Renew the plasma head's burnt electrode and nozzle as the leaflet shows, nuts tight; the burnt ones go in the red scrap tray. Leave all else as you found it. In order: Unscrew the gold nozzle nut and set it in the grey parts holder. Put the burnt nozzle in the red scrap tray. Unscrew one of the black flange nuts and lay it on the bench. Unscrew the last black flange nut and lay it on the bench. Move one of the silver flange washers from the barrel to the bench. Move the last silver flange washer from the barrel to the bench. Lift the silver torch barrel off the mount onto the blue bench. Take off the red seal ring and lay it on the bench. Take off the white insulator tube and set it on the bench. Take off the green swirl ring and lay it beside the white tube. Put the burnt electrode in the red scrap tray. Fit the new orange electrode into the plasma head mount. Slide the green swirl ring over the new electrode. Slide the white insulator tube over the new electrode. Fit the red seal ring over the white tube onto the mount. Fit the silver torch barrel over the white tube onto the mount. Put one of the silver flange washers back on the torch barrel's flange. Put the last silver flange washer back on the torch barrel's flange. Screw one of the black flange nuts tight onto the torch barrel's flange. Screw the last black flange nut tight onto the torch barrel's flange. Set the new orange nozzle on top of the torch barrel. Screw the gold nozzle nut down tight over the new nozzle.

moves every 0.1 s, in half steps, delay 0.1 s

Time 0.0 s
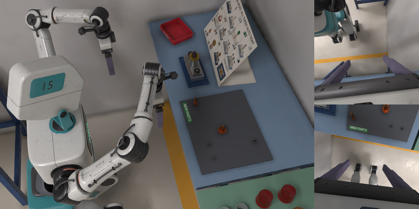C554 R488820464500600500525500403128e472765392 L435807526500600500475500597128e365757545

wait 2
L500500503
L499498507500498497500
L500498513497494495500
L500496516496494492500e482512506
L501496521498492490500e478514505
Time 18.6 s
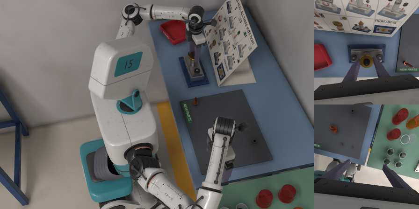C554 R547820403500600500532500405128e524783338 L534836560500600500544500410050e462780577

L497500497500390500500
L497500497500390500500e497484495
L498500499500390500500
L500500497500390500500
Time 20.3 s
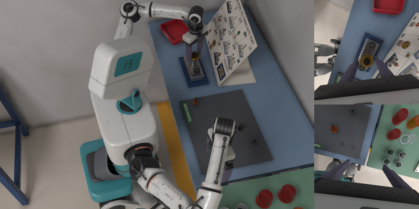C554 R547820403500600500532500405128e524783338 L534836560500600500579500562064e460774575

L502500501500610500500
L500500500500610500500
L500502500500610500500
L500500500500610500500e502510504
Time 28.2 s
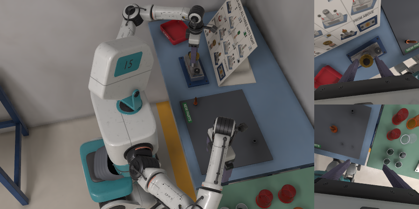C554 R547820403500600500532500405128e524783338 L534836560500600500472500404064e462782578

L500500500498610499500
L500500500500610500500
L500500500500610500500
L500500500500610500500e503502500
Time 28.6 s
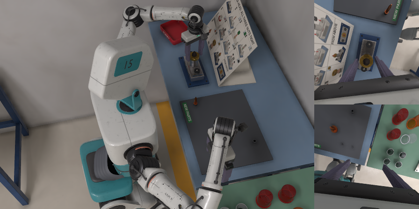C554 R547820403500600500532500405128e524783338 L534836560500600500415500447064e463784579

L500500500500608500500
L500500500500608500500
L500500500500610500500
L500500500500610500500
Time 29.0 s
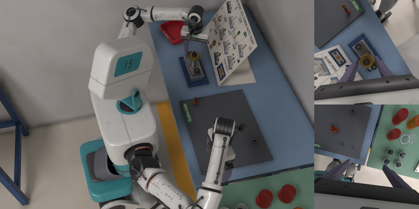C554 R547820403500600500532500405128e524783338 L534836560500600500404500527064e463786579

L500500500500606500500e502504501
L500500500500590500500
L500500500500566500460
L500500500500536500460
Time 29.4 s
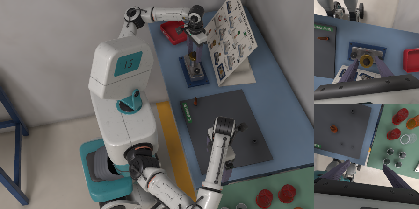C554 R547820403500600500532500405128e524783338 L534836560500600500455500589064e464787579

L500500500500512500460
hold
hold
L500500500500500500460
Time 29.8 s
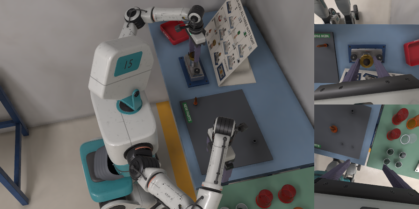C554 R547820403500600500532500405128e524783338 L534836560500600500464500593050e464788580

L500500500500492500490
L500500500500454500490
L500500500500412500490
L500500500500392500500e497488497
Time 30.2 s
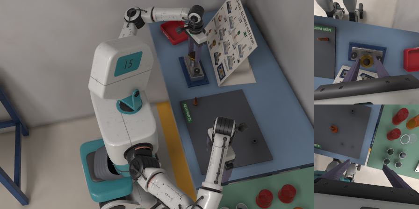C554 R547820403500600500532500405128e524783338 L534836560500600500451500587050e464788579

L500500500500390500500
L500500500502390501500
L499500502502390501500
L499500502500390500500e497490497
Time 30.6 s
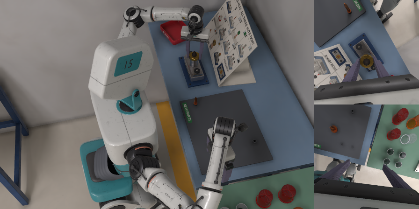C554 R547820403500600500532500405128e524783338 L534836560500600500401500513050e463786579

L499500502500390500500
L499500502499390502500
L499500502499390502500e498486496
L499500502499390502500
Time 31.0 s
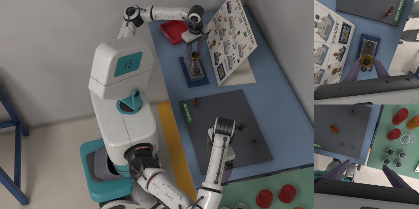C554 R547820403500600500532500405128e524783338 L534836560500600500424500435050e463784579

L499500502499390502500
L497500500499390502500
L497500500499390502500e495488496
L497500500499390502500
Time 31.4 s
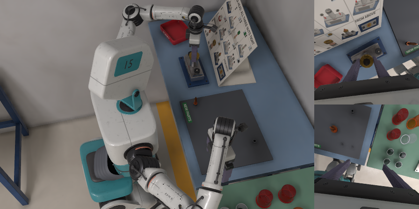C554 R547820403500600500532500405128e524783338 L534836560500600500497500400050e462782578

L497500500499390502500
L498500499499390502500
L498500499498390499500e495486496
L498500499498390499500
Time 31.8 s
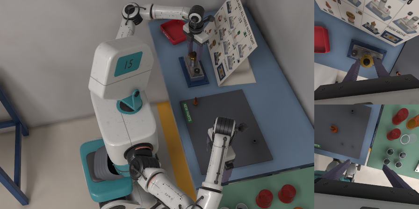C554 R547820403500600500532500405128e524783338 L534836560500600500572500430050e462780577

L498500499498392499500
L498500499500392500500e495486493
L498500499500390500500
L498500499500390500500
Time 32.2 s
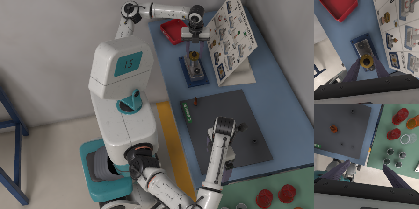C554 R547820403500600500532500405128e524783338 L534836560500600500600500506050e461776576

L500500500500394500500
L501500498500416500500
L501500498500444500500e497488495
L500496500500472500500
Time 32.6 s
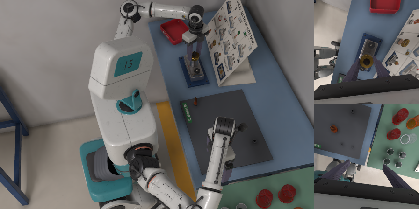C554 R547820403500600500532500405128e524783338 L534836560500600500573500569050e461774575

L500494500
hold
hold
L500498500
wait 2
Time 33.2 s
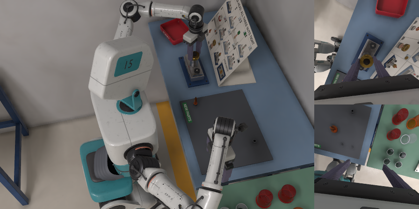C554 R547820403500600500532500405128e524783338 L534835560500600500567500574050e460773574

hold
L500484500
L500466500
L500450500
L502442494500504500500
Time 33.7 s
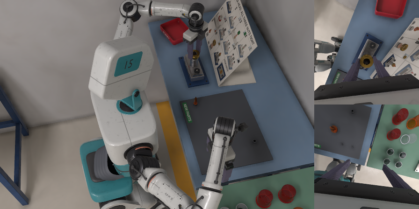C554 R547820403500600500532500405128e524783338 L534831560500600500567500574050e460772574

L514450465500536500500
L523466434500570500500
L530500416500586500500
L533532413500588500500e546502478
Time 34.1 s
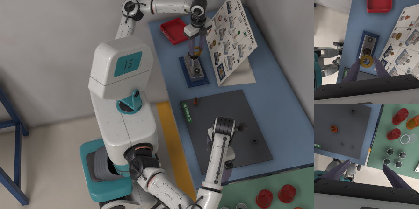C554 R547820403500600500532500405128e524783338 L536822555500600500580500560050e465768570

L531552414500588500500e548508480
L530558416498588499500
L530560419498588499500
L530560419498588499500
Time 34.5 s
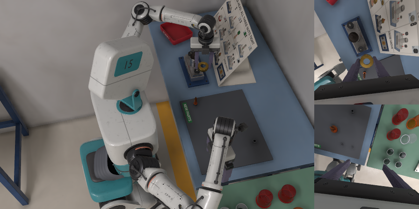C554 R547820403500600500532500405128e524783338 L544831534499600501599501488050e476770565

L530560419498588499500
L529562420498588499500
L528562422500586500500
L527560426498582499500e550528461
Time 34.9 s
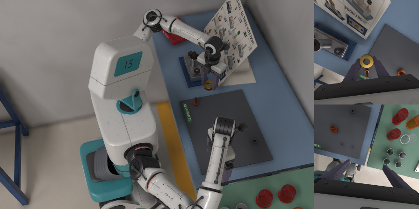C554 R547820403500600500532500405128e524783338 L550842518500600500576501435050e489776559

L522556445498570499500
L514550467498552499500
L506534487498528499500
L501518496500510500514
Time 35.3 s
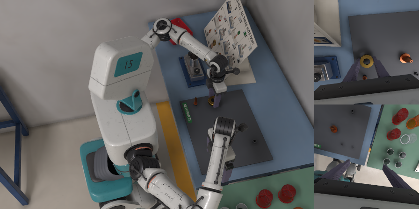C554 R547820403500600500532500405128e524783338 L555857504500600500525500403050e498783552

hold
hold
hold
hold
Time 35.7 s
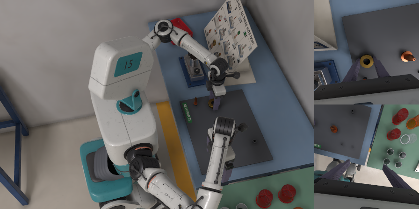C554 R547820403500600500532500405128e524783338 L555859503500600500520500402058e499784552

hold
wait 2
L500482500
L499460504500500500472
L492442522
